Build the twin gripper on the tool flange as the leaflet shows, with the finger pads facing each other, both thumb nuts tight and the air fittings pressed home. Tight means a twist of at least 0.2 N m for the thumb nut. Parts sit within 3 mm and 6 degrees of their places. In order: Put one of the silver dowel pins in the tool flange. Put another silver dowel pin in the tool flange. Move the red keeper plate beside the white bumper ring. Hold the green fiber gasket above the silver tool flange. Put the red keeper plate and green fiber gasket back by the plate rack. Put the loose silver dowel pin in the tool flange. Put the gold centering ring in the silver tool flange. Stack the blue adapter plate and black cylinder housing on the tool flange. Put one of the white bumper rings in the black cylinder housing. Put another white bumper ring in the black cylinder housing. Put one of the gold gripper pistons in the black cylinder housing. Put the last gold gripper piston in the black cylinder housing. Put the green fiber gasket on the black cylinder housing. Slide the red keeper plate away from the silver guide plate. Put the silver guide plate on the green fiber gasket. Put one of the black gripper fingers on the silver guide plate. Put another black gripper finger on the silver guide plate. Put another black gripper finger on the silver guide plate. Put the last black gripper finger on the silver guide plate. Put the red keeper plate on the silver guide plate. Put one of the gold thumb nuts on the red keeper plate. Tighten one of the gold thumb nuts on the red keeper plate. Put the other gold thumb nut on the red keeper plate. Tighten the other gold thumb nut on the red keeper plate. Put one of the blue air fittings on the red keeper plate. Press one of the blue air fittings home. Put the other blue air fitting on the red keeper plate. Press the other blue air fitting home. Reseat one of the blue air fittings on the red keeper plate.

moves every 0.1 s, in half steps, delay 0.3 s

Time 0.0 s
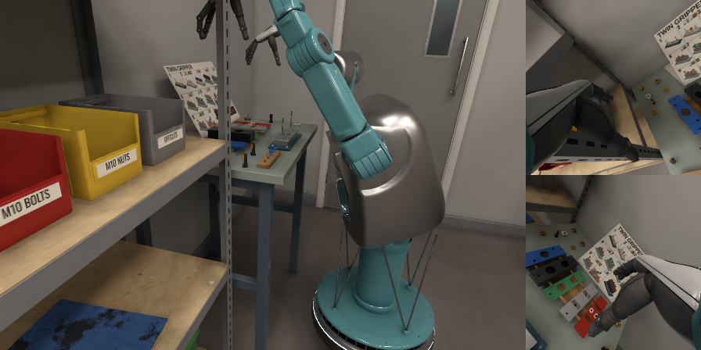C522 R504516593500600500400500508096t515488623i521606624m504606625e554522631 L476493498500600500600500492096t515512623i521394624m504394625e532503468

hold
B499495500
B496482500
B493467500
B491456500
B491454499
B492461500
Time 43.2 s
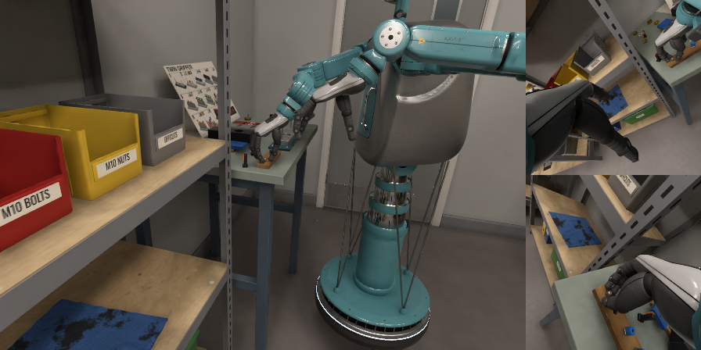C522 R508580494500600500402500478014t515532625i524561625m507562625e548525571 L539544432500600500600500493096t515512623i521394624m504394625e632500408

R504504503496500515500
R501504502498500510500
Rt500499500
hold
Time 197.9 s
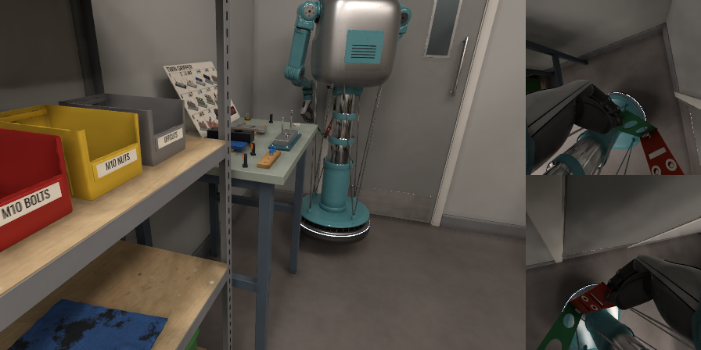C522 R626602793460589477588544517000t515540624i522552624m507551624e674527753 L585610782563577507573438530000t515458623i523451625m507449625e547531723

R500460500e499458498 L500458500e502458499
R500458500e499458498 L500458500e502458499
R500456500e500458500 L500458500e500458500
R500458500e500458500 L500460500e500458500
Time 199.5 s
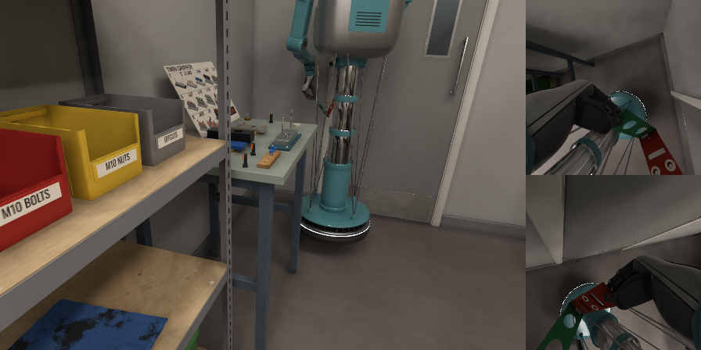C522 R626567793460589477588544517000t515540624i522552624m506551624e674492753 L585575782563577507573438530000t515458623i523451625m507449624e547497723

R500456500i497490495e500458500 L502456499e500458500
R500456500t502530485i496492496e500458500 L502456499e500458500
R500458500i496494497e500458500 L499458498e500458500
R500458500i496490495e500458500 L500458500e500458500
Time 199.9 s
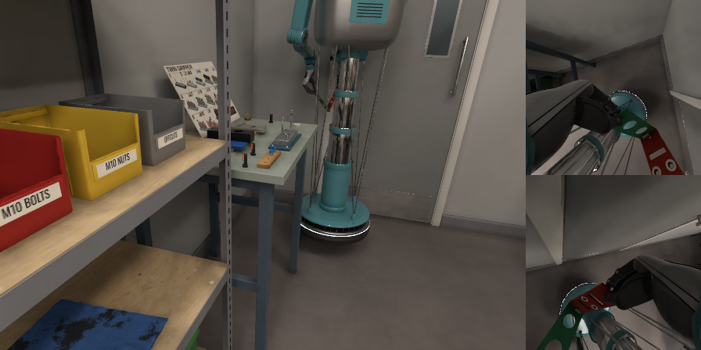C522 R626558793460589477588544517000t515540624i525551624m505552625e673483753 L585566782563577507573438530000t515458623i523451625m507449624e547488723

R500458500i497487494e500458500 L500458500e500458500
R500458500e500458500 L500460500e500458500
R500460500e500458500 L500460500e503458501
R500458500i496489495e500458500 L500458500e501458502
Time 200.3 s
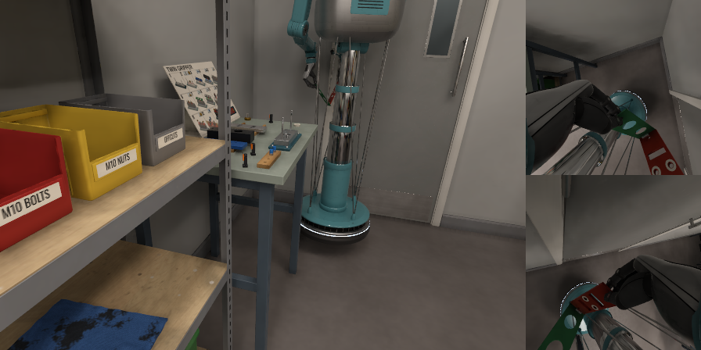C522 R626549793460589477588544517000t514541624i524553624m505552625e673473753 L585557782563577507573438530000t515458623i523451625m507449624e547478723

R500458500e498458501 L500460500e501458502
R500464500e498458501 L500466500i496518490m498514491e502458504
R500472500e496460502 L500472500e504462503
R500478500i497487494e496472502 L500478500e503472501
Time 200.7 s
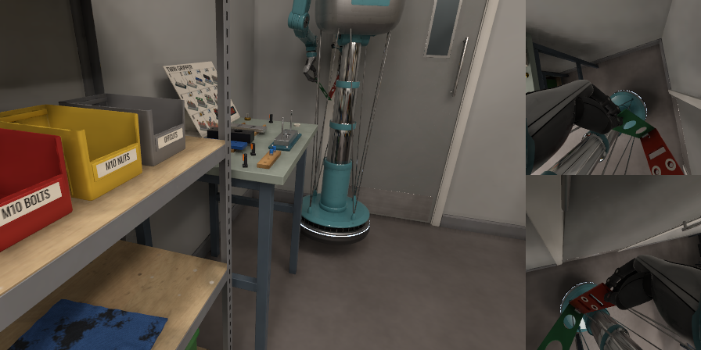C522 R626540793460589477588544517000t514541624i525552624m505552625e673464753 L585548782563577507573438530000t515458623i523451625m507449624e547469723

R500484500 L500484500
hold
R500496500t503529485i496490495 L500496500
hold
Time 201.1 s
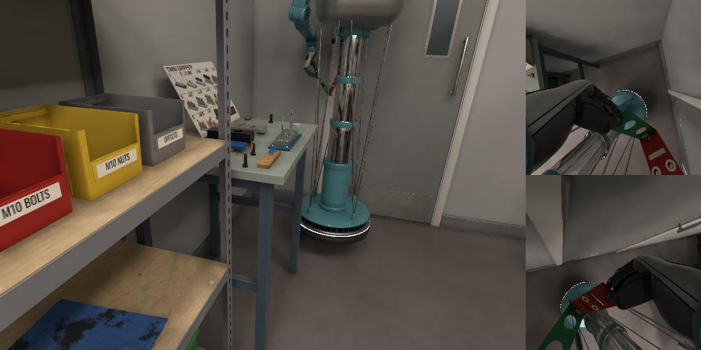C522 R626533793460589477588544517000t514541624i525552624m505552625e673456753 L585541782563577507573438530000t515458623i522450625m505449624e548461723

hold
Ri496488495
R500496500 L500498500
R500494500 L502494499
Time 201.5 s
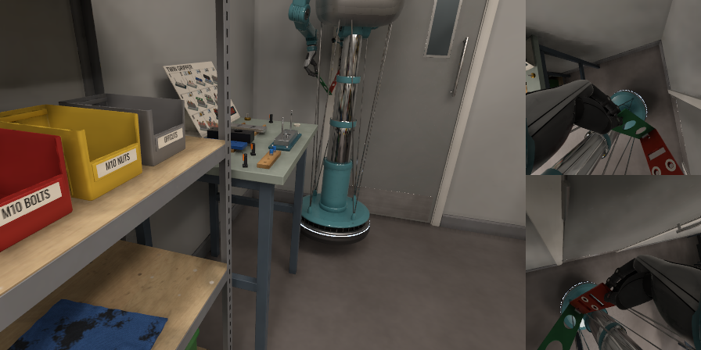C522 R626533793460589477588544517000t514541624i525553624m505552625e673456753 L585541782563577507573438530000t515458623i522450625m505449624e548461723

R501490497 L501490497
R500486496503500501500 L501486497503500501500
R500482496 L501482497
R502480495503500501500 L500478496503500501500
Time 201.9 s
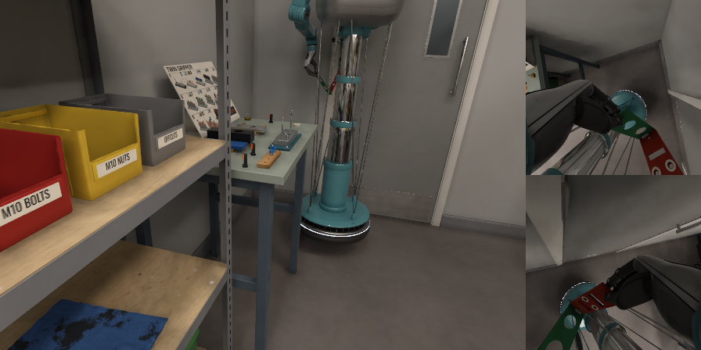C522 R626532793460589477588544517000t514541624i525553624m505552625e673456753 L585540782563577507573438530000t515458623i522450625m505449624e548461723

R502476495504500503500 L500476496504500500500
R502474495504500503500 L503474496504500500500
R502472495504500500500 L503472496504500500500
R502472495504500500500t504529486i496487494 L503470496504500500500
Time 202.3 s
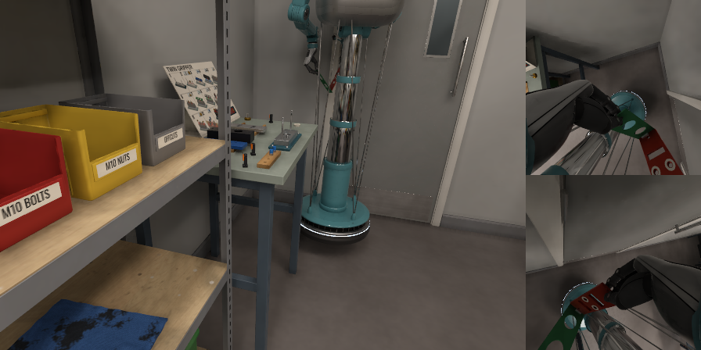C522 R626529792460589478588544518000t514541624i525553624m505552625e676457751 L585536781562578508573438528000t515458623i522450625m505449624e546461721

R502474495504500503500 L502472495504500500500
R502474495504500503500 L500474496503500501500e491494491
R502474495503500501500 L501476497503500501500t505470484i496518491
R500478496503500501500 L503478496504500500500
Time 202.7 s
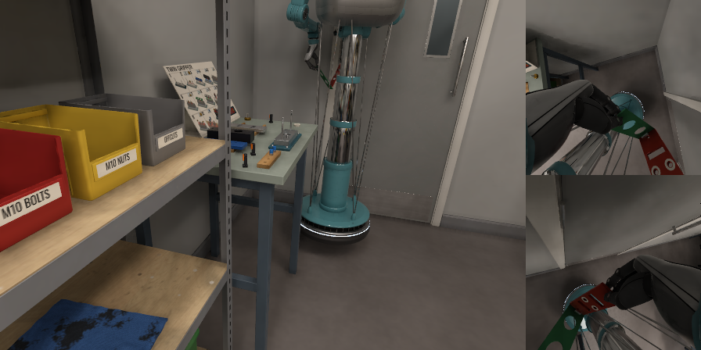C522 R627523791460590482588544520000t515541624i525553624m505552625e679458749 L585530781562578511574438526000t515458623i522450625m505450624e545461717

R500482496 L501482497
R501486497503500501500 L501486497502500499500
R500490500 L499490498
R500492500 L499494498
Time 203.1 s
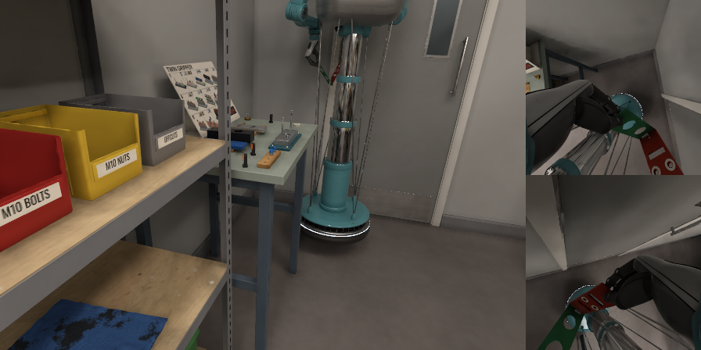C522 R627518790459590484587544521000t515540624i526552624m505552625e681457748 L585525780561578513574438525000t515458623i523450625m505449624e543461715

L500496500
hold
R500500500
hold
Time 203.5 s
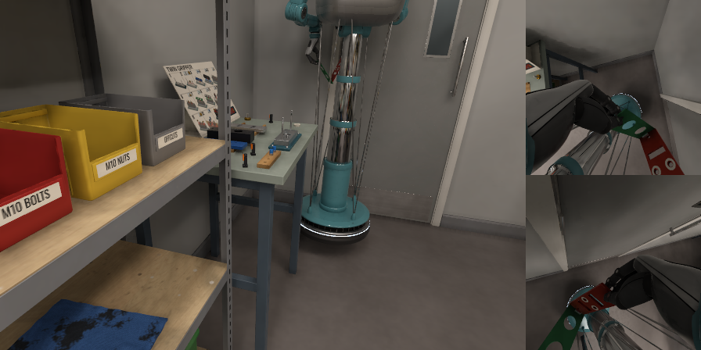C522 R627515790458590485587544521000t515540624i526552624m505552625e682457747 L585523779561578514574438524000t515458623i523450625m505449624e543461714

B499499500
B494497503
B485494507
Rt504530485i494487494m499484490 B475490512
L503498492503500501500 B466486516
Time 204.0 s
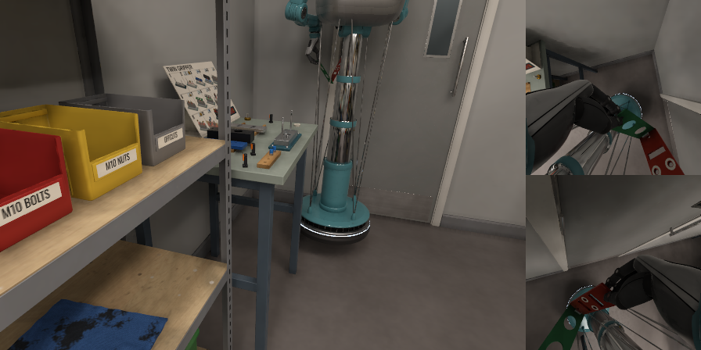C522 R627515790458590485587544521000t515540624i526552624m505552625e682457747 L586523779561578514574437524000t515458623i523450625m505449624e543461714

Ri495485493 B458482520
R503498496501500502500i497483491m498483490 B451479524
B446477526
Ri495486493 B443475528
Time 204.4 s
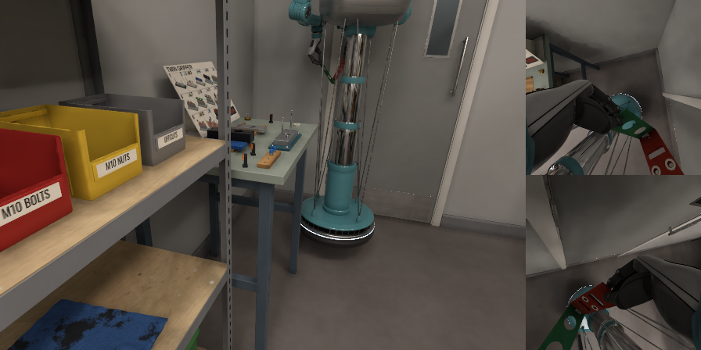C522 R630515779459590483586544525000t515541624i522553625m507552624e688457736 L589523766560578517573438527000t515458623i523450625m505449624e551461695

B441474528
B442475528
B444476527
L499500503 B449478525
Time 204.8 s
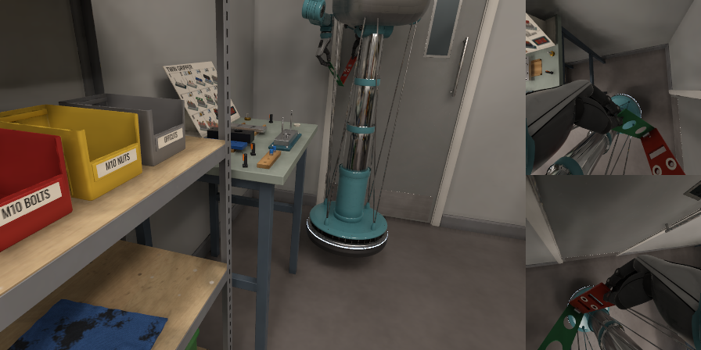C522 R637515759460590480584544531000t516540624i525552624m507552625e697457722 L597523743559578521571438532000t515458623i523450625m505449624e562461673

B454481522
B461484519
B470487515
B480491510
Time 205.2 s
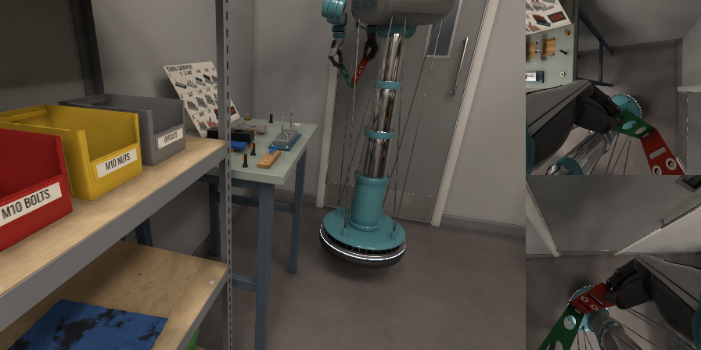C522 R647515736462590477581544538000t516540624i525552624m507552625e709457705 L608523717557578526568438538000t515458623i523450625m505449624e579461645

B489495505
B496501504
B497509509
R496500500 B493518518
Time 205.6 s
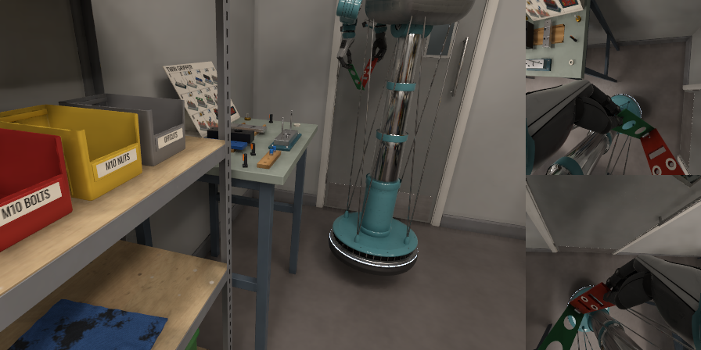C522 R653515723463590476579544542000t516540624i525552624m507552625e717457696 L615522703555578529567438541000t515458623i523450625m505449624e590461630

B488527527
B484535536
B480542543
B477548549
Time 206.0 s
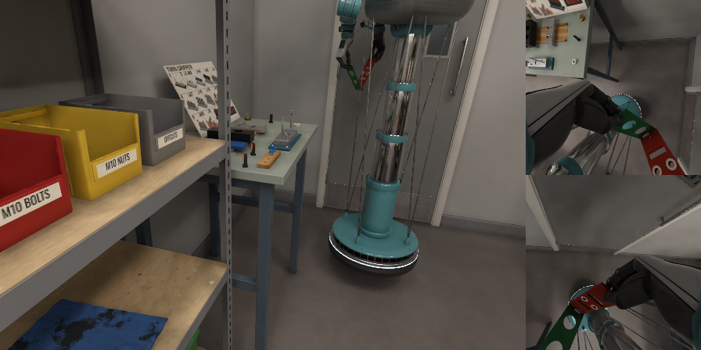C522 R648515721464589474578545544000t516540624i525552624m507552625e712457694 L611523700554578530565438543000t515458623i523450625m505449624e588461624

B475553555
B474556559
B472558561
B472559561
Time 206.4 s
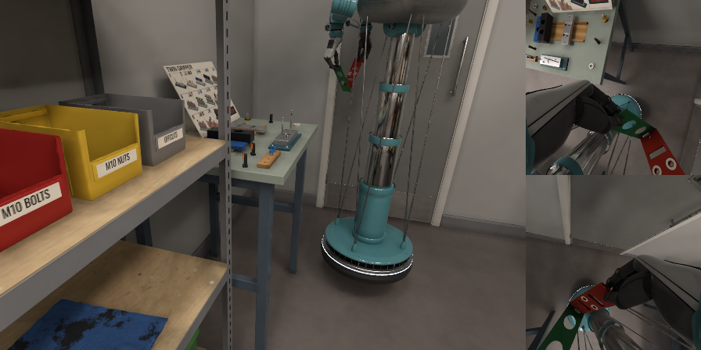C522 R624515703467590470571544554000t516540624i525552624m507552625e691457686 L590523677550578537559438551000t515458623i523450625m505449624e577461600

B472558561
B473556559
Lt504469483i495519490m499513492 B475553556
B477549551
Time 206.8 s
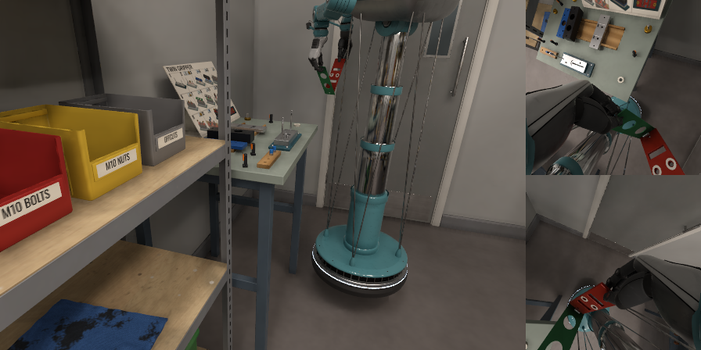C522 R594515673474590464560544567000t516540624i525552624m507552625e664457669 L565523641542578546548438562000t515458623i523450625m505449624e567461563

B480543544
Li495518490m498512493 B484536537
B488528529
B492519520
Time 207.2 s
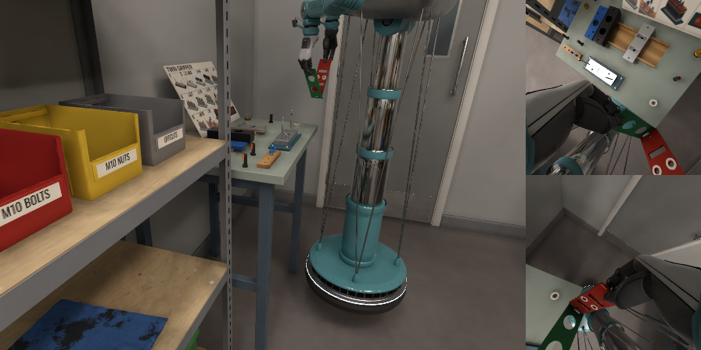C522 R571515641481590460547544576000t516540624i525552624m507552625e641457649 L549523604533578553537437569000t515458623i523450625m507449624e565461528

Lm501516490 B496510511
Rt504530485i495485493
hold
Li494518490m499514492
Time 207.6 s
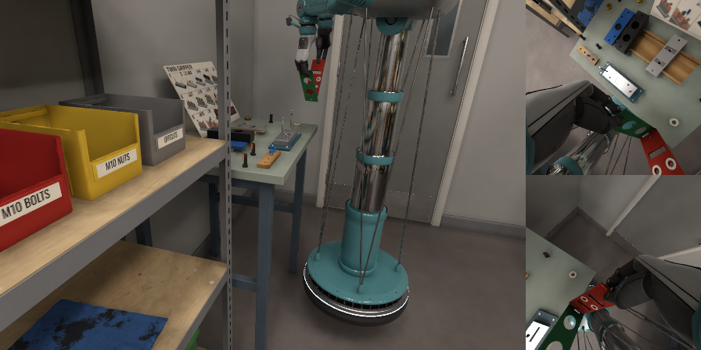C522 R562515621485590459540544581000t516540624i525552624m507552625e631457637 L544523583528578556530437572000t514458623i524451625m502449624e566461509

Lm498512493
hold
Lm497511494
hold
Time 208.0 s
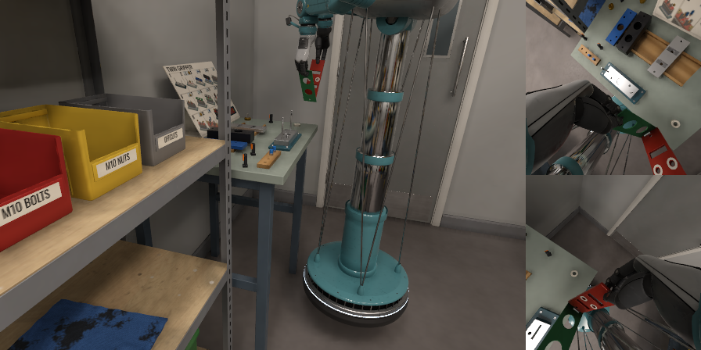C522 R562515622485590458539544581000t516540624i526552624m507552625e630457636 L544523583528578556530438572000t515458623i524451625m507449624e567461508

hold
Lm498513492
hold
hold
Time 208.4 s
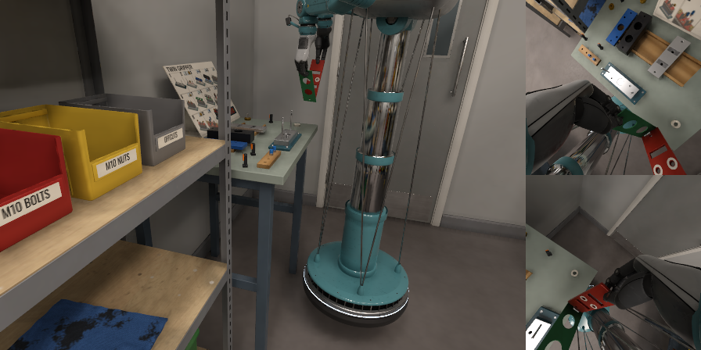C522 R562515621485590458539544581000t516540624i526552624m507552625e630457636 L543523582528578556529438572000t515458623i523451625m506449624e567461508

R498500501 L498500501m497511494
R495500503 L495500503
R490498503 L488500503
R484498503 L484500503m498513492
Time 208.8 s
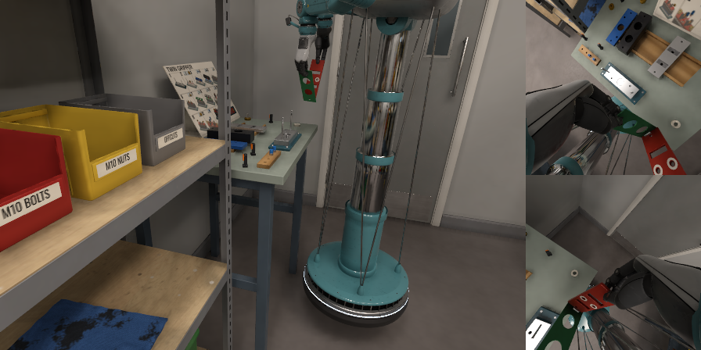C522 R562515621485590458539544581000t516540624i526552624m507552625e630457636 L543523582528578556529438572000t515458623i523451625m509449624e566461508

R478500504 L478500504
R474500506 L474500506
R470498508499500498500 L470500508499500498500
R466498508 L469500508i495518491m499514492
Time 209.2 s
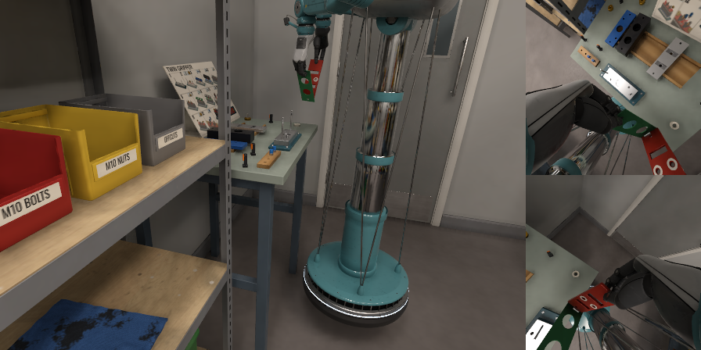C522 R559515622485590458539544581000t516540624i526552624m507552625e627457636 L541523583528578556530438572000t515458623i523451625m506449624e565460509

R461498507t505531484i493485492 L464500508
R461500507 L462498509
R464500508 L462498509501500497500t505469483m498512493
R464498508497500499500 L464500508
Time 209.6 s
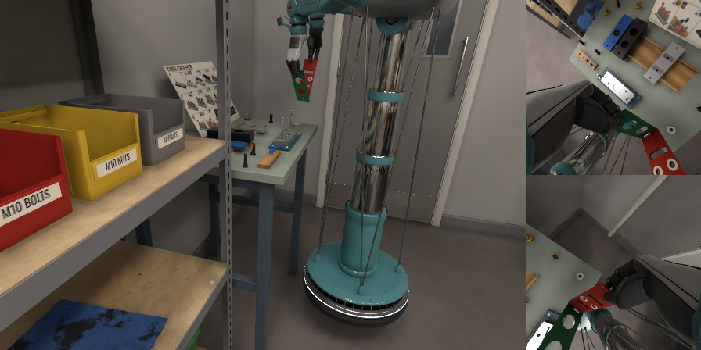C522 R553515623486590458540544581000t516540624i526552624m507552625e621455635 L535523584528578555529438573000t515458623i523451625m506449624e561460512

R464498508 L464500508
R464498508 L466500508500500500500m502516490
R468500507e465478501 L469500506
R472500507500500500500 L472500507
